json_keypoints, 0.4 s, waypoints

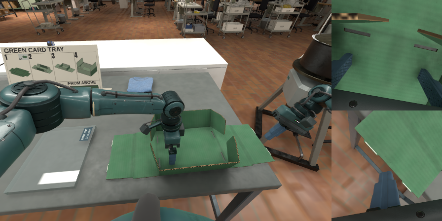R 440 -448 31, 0 45 -89, 45 80 40, 0. L 439 -56 15, 0 0 -100, 100 1 0, 110. Base. Head -6 41. Camera 112 -8 488, 75 -7 -66, -10 -100 0
{"right": {"points": [440.4, -501.8, 137.6, 435.8, -455.6, 26.5, 444.7, -439.7, 34.5]}, "left": {"points": [438.7, -56.5, 134.9, 503.8, -56.0, 14.9, 373.8, -56.9, 14.9]}, "base": [0.0, 0.0, 0.000], "head": [-0.099, 0.721]}

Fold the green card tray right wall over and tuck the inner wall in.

{"right": {"points": [443.4, -501.8, 105.6, 438.0, -451.9, -3.9, 447.2, -435.8, 4.9]}, "left": {"points": [436.9, -54.5, 126.9, 502.0, -53.8, 7.0, 372.0, -54.7, 6.8]}, "base": [-0.1, 0.1, 0.000], "head": [-0.105, 0.732]}
